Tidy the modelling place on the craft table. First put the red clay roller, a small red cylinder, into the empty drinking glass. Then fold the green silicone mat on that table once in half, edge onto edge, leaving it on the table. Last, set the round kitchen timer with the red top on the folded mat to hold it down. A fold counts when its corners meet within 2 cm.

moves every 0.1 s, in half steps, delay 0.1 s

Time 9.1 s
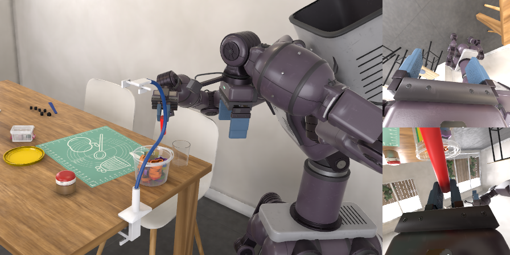C523 R485637583498549413600497496019e535657682 L529591463501600500486500599094e596571415

hold
Re498492506
R500502500500498500500e494464526
R500502500e490436544
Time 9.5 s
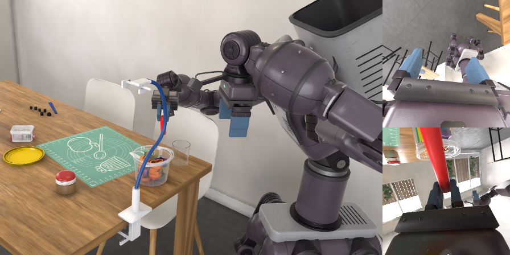C523 R485637583498549413600497496019e535656682 L529590463501600500486500599094e596571415

Re490420549
Re493420543
Re492420538
Re490422531
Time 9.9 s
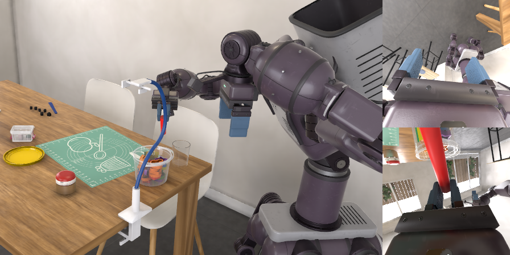C523 R485637583498549413600497496019e533641691 L529590463500600500486500599094e596571415

Re490424525
Re492426519
Re491430514
Re491434511
